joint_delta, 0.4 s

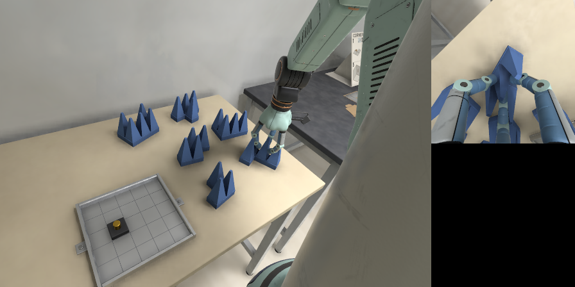R joints 21 21 118 5 33 -151, 380 -154 70, 0 -1 -100, -59 81 -1, 27, tips 0 -21 147, 19 11 147, -18 11 147. Torso joints 274. Base. Camera -44 269 538, 66 -37 -65, -38 -92 13

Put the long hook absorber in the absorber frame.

R500500500500500500479t500508497i489493495m511494495 B500500500
